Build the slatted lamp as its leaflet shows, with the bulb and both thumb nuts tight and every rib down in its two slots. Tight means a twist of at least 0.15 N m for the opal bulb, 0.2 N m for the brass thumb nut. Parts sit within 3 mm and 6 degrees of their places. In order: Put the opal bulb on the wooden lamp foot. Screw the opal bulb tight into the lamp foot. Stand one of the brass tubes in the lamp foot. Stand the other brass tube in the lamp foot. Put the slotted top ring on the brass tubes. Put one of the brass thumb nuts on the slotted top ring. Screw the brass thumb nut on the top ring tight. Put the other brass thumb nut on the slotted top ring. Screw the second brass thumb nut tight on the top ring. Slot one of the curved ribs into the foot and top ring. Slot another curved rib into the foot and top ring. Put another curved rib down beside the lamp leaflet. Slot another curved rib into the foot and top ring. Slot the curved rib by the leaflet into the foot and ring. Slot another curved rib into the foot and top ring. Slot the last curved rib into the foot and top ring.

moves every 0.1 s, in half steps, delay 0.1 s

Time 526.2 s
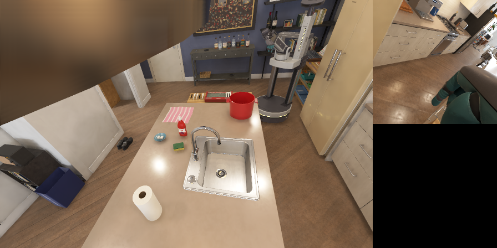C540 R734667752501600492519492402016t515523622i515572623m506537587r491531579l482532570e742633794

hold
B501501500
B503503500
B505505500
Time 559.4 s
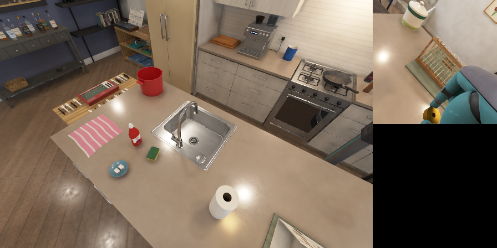C550 R818660266500600500458500409004t516529622i516564622m507532571r492529564l483531557e839625308

Rt500506498
hold
hold
hold
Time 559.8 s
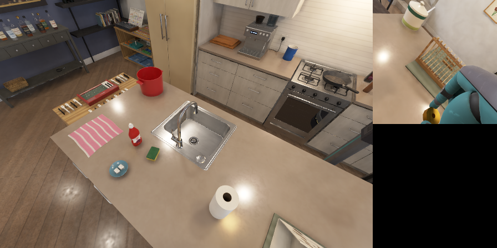C550 R818660266500600500458500409004t516528622i516563622m507533573r492530566l483530558e839625308

R496500499
hold
hold
R496500499
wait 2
B500498500
B498492500
B495483501
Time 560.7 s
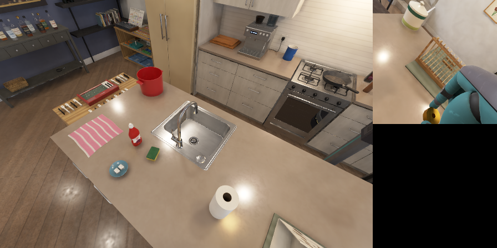C550 R817660266500600500458500409004t516528622i516563622m507533573r492530566l483530558e837625309

Rt499507498m500500501r499500500 B493474502
B491465502
R496500501 B489458502
B488451503
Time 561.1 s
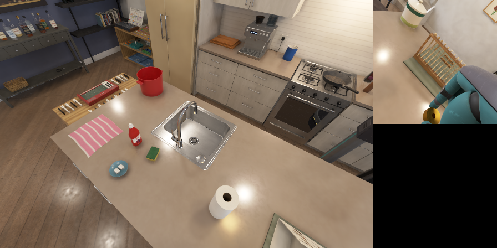C550 R810660276500600500458500409004t515529622i516563622m507532574r492529566l483530559e829625320

B487446504
B485442504
B484439504
B484438503
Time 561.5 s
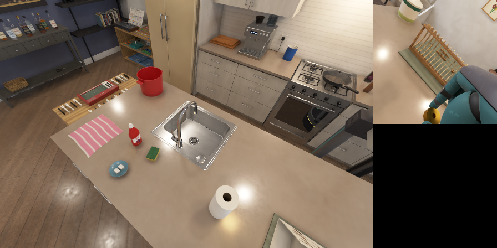C550 R796660293500600500459500409004t515529622i516563622m507532574r492529567l483530559e815625338

B484437503
B485440504
B486443504
B487448503
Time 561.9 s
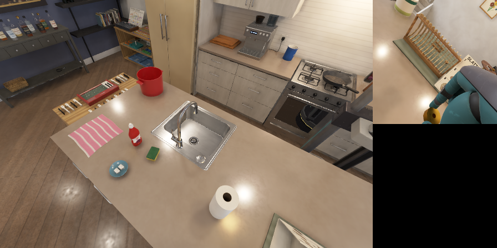C550 R781660313500600500460500408004t515529622i516563622m507532574r492529567l483530559e799625357

B488454503
B490461503
B492469502
B494478501
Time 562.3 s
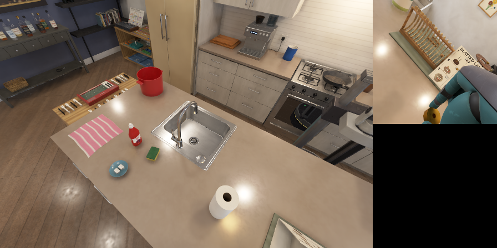C550 R770660327500600500461500408004t515529622i516563622m507532574r492529567l483530559e789625370

B496488501
B499495500
B500496500
B500492500
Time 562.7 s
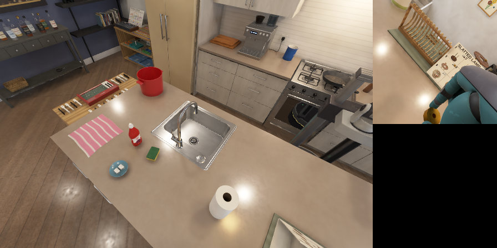C550 R767660330500600500461500408004t515529622i516563622m507532574r492529567l483530559e786625373

B499487500
B499482500
B500477500
B500473500
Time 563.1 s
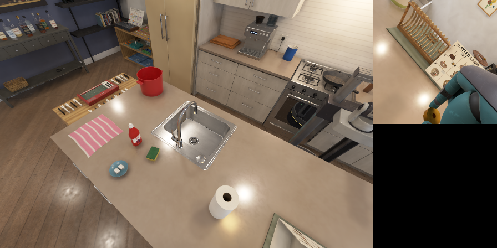C550 R762660334500600500461500408004t515529622i516563622m507532574r492529567l483530559e780625377

Rt502507498r500500499l501501501 B499468500
B498463500
B498459500
B499455500
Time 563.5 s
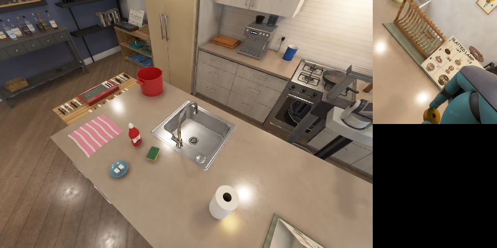C550 R751660342500600500461500408004t516529622i516563622m507532574r492530567l483531559e769625386

B499451500
B498447500
B498443501
B498440501
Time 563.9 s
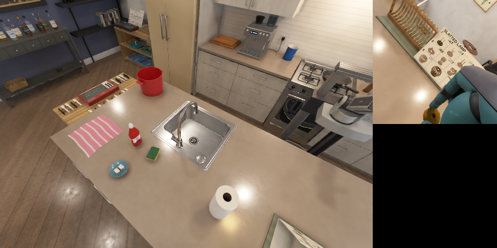C550 R735660355500600500461500408004t516529622i516563622m507532574r492530567l483531559e751625399

B498438500
B498434500
B498431500
B497430500
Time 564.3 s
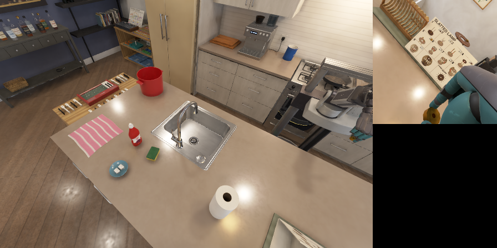C550 R714660371500600500461500408004t516529622i516563622m507532574r492530567l483531559e730625416

B497428501
Rt499507498i500495499 B497426501
B498425500
B498424500
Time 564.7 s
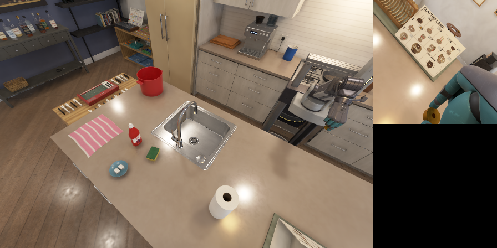C550 R690660389500600500461500408004t515529622i516563622m507532574r492530567l483531559e706625434

B497424500
B497423501
B497423501
B498423500
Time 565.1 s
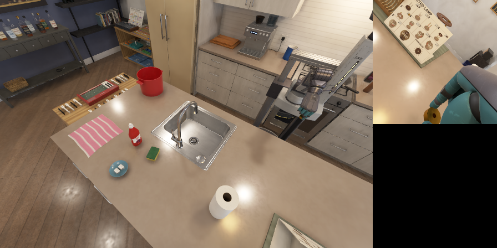C550 R664660409500600500461500408004t514529622i516564622m507533574r492530567l483531559e680625454

B498424500
Rt502506499 B497425500
B497426500
B497427500
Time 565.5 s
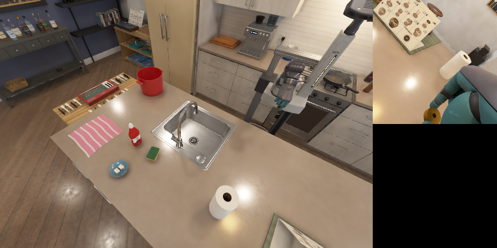C550 R639660428500600500461500408004t515529622i516564622m507533574r492530567l483531559e655625473

B498429501
B498431501
B498434500
B498437500
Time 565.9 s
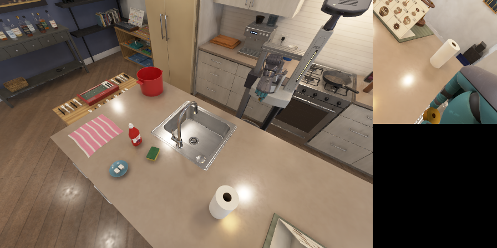C550 R613660447500600500461500408004t516529622i516564622m507533574r492530567l483531559e632625490

Rt500506498 B498440500
B498443500
B498445500
B498449501
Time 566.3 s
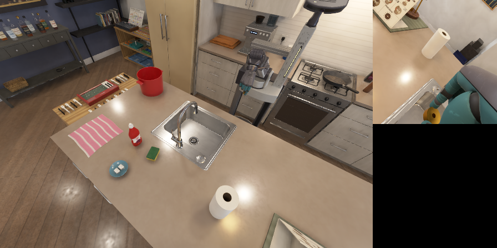C550 R596660460500600500461500408004t515529622i516564622m507533574r492530567l483531559e613625505

B498455501
B499459500
B499462500
B499466500
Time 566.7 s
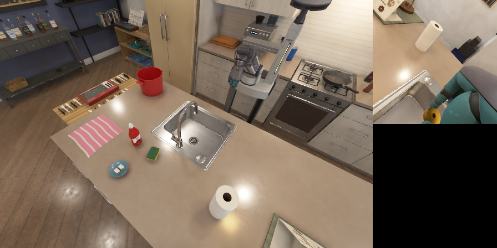C550 R581660472500600500462500408004t515529622i516564622m507533574r492530567l483531559e599625515

B499471500
B499476500
B499481500
B499485500
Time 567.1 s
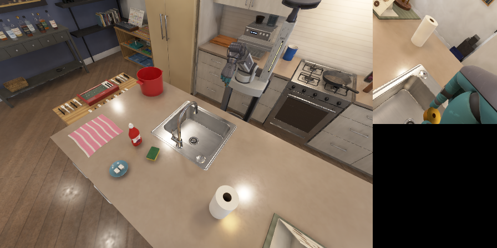C550 R572660479500600500462500408004t515529622i516564622m507533574r492530567l483531559e590625522

B500490500
hold
hold
hold
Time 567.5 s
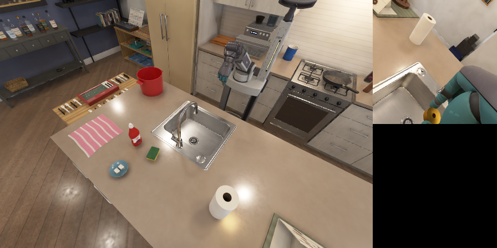C550 R569660481500600500462500408004t515529622i516564622m507533574r492530567l483531559e588625523

hold
hold
hold
B500498500
Rt499506498i501494499 B500494500
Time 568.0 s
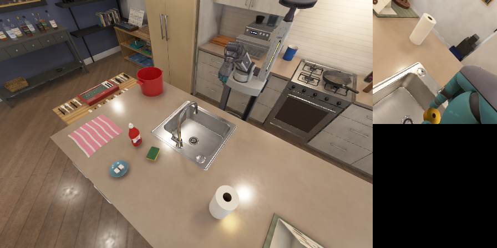C550 R569660480500600500462500408004t515529622i516564622m507533574r492530567l483531559e588625523

B500490500
B499487500
B499483500
B499480500
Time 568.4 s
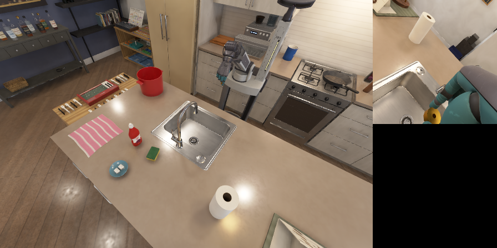C550 R565660483500600500462500408004t514528622i516563622m507533574r492530567l483531559e584625527

B499476500
B499472499
B499469499
B499466500
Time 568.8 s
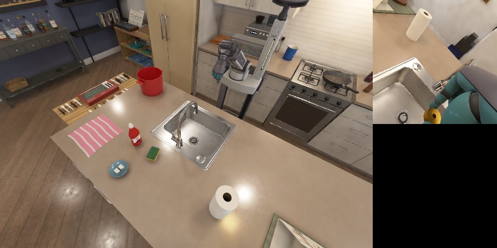C550 R557660490500600500461500408004t514528622i516563622m507533574r492530567l483531559e575625534

Rt502507498 B499462500
B499459500
B499455499
B498452499
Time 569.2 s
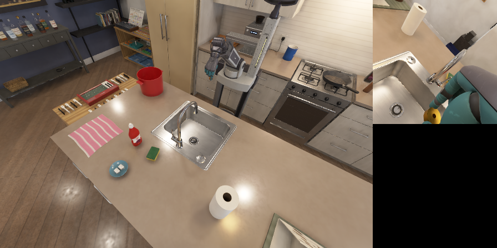C550 R544660499500600500461500408004t515529622i516563622m507533574r492530567l483531559e561625544

B498449500
B498447500
B498445499
B498441499
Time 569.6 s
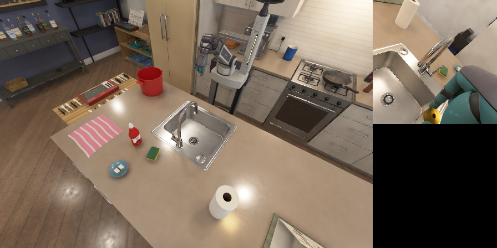C550 R526660513500600500461500408004t515529622i516563622m507533574r492530567l483531559e543625557

B498439500
B498436500
B498435499
B498432499
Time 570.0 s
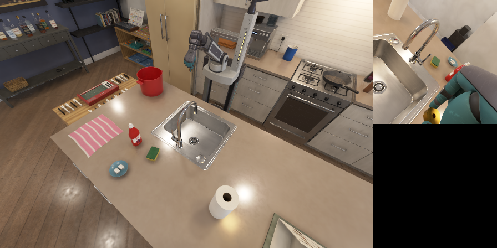C550 R506660528500600500461500408004t515529622i516563622m507533574r492530567l483531559e522625573

B498430499
B498430499
B498428500
B497426500
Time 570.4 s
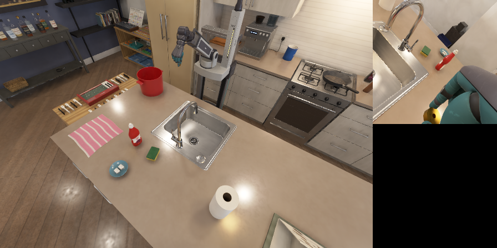C550 R479660548500600500461500408004t515529622i516563622m507533574r492530567l483531559e498625591

B497425499
B497425499
B498423499
B498422499
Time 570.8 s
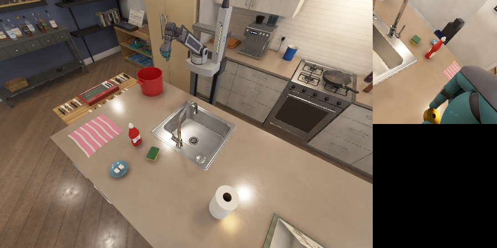C550 R457660566500600500461500408004t515529622i516563622m507533574r492530567l483531559e473625611

B497422499
B497420500
B497421500
B498422499
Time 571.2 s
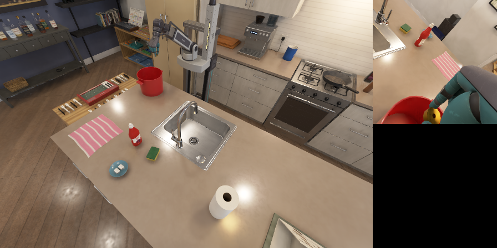C550 R427660589500600500461500408004t515529622i516563622m507533574r492530567l483531559e447625631

B498421499
B497423499
B497422499
B497422499
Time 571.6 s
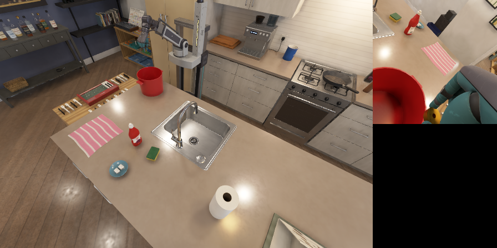C550 R404660606500600500460500408004t515529622i516563622m507533574r492530567l483531559e421625651

B498424499
B498425500
B498428500
B497427499
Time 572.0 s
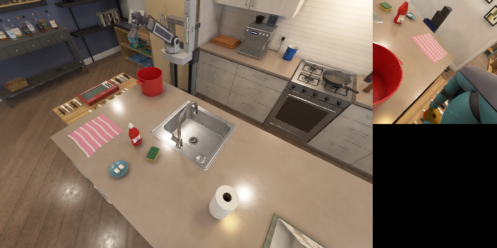C550 R379660625500600500460500408004t515529622i516563622m507533574r492530567l483531559e396625670

B497429499
B498431499
B498433499
B498436500
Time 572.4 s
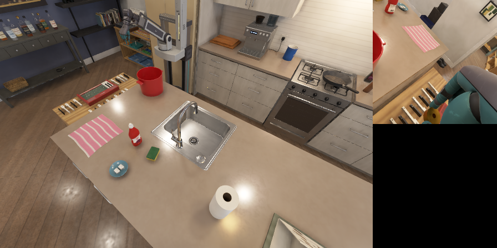C550 R355660644500600500460500408004t515529622i516563622m507533574r492530567l483531559e372625688

B498438500
B498441499
B498443499
B498445500
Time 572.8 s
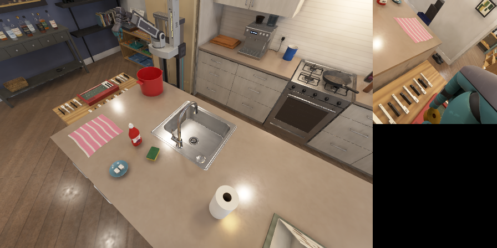C550 R335660660500600500460500408004t515529622i516563622m507533574r492530567l483531559e352625704

B498447500
B498451499
B498454499
B499457500
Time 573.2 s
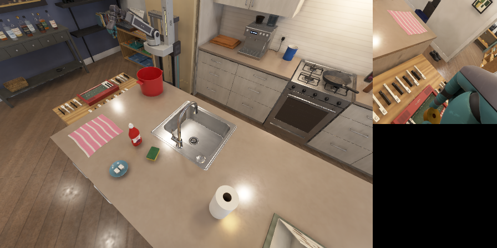C550 R316660675500600500460500409004t515529622i516563622m507533574r492530567l483531559e336625717

B499461500
B499464500
B499466500
B499470499
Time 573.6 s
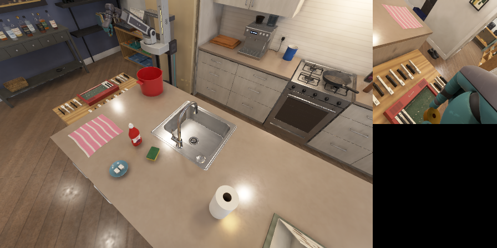C550 R305660683500600500460500409004t515529622i516563622m507533574r492530567l483531559e324625727

B499474499
B499478500
B499481500
B499484500
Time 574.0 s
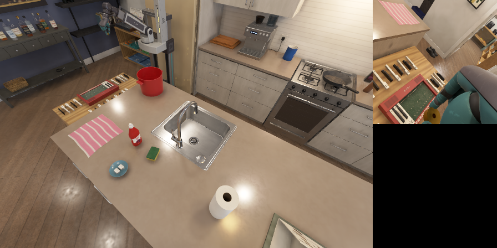C550 R296660690500600500460500409004t515529622i516563622m507533574r492530567l483531559e316625733

B500488500
B500493500
B500496500
B500496501
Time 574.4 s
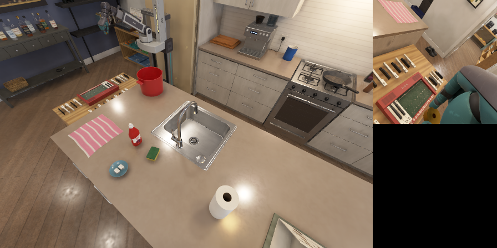C550 R293660693500600500459500409004t515529622i516563622m507533574r492530567l483531559e313625735

B501492503
B501484506
B502474510
B503465513
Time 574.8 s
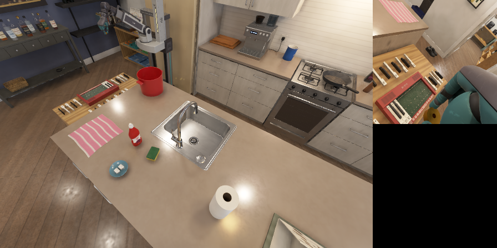C550 R291660694500600500461500408004t515529622i516563622m507533574r492530567l483531559e309625738

B504458516
B504452518
B505444521
B506439523
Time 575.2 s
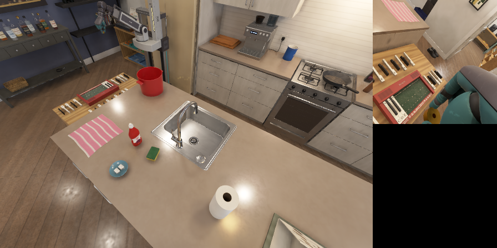C550 R280660700500600500465500406004t515529622i516563622m507533574r492530567l483531559e295625744

B507434525
B507430527
B507428527
B507427528
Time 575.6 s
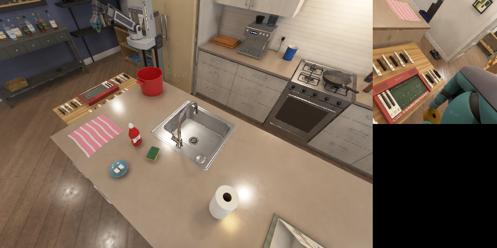C550 R264660707500600500472500404004t515529622i516563622m507533574r492530567l483531559e276625753

B507426528
B507428527
B507430527
B507433526
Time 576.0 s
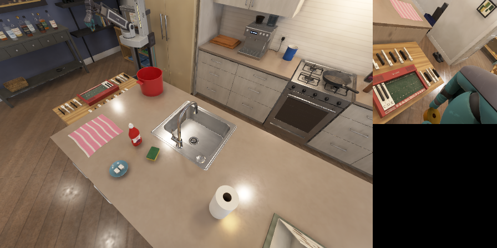C550 R247660714500600500480500402004t515529622i516563622m507533574r492530567l483531559e255625760

B506436524
B505443521
B505449520
B504457517
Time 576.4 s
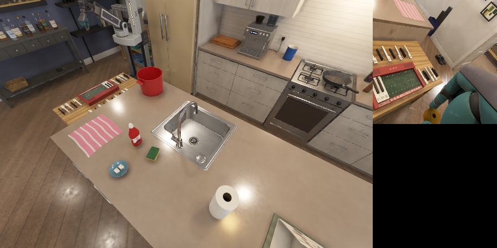C550 R230660719500600500487500401004t515529622i516563622m507533574r492530567l483531559e237625765

B503463514
B502471510
B502480507
B501490504
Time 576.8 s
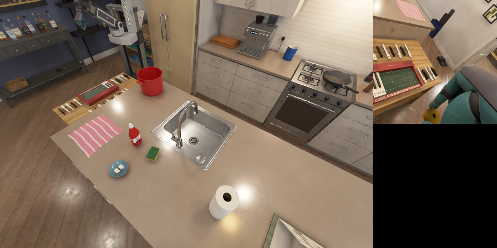C550 R222660720500600500490500400004t515529622i516563622m507533574r492530567l483531559e228625767

Rt502507499i500496499 B501495503
B503494505
B507488511
B511481517
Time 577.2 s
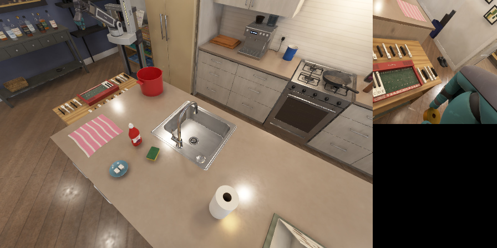C550 R222660720500600500492500400004t516529622i516563622m507533574r492530567l483531559e226625766

B515474522
B519468528
B523462534
B525458538
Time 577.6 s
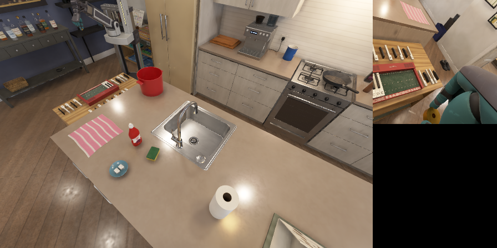C550 R219660714500600500499500400004t516529622i516563622m507533574r492530567l483531559e219625760

B528453542
Rt500506498i501495499 B531448546
B535443550
Rt499509498i501492499 B537441553
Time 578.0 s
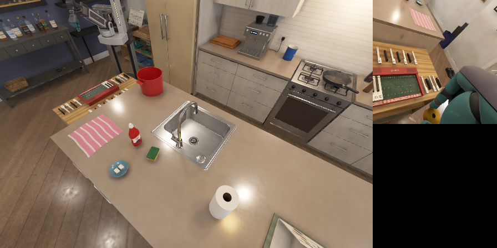C550 R215660704500600500511500401004t516529622i516564622m507533574r492530567l483531559e209625749

B538439555
B539437557
B539437557
B539437557
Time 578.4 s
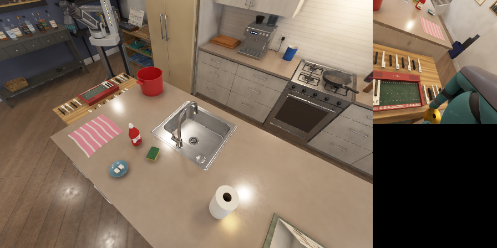C550 R211660690500600500527500404004t514529623i516563622m507533574r492530567l483531559e198625733

B538437556
B538438555
B537440554
B535443551
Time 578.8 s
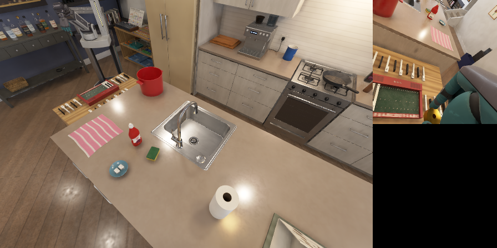C550 R210660676500600500543500410004t514529623i516562622m507533574r492530567l483531559e190625717

B532447547
B530450545
Rt502509498i501494499 B527455540
B523461535
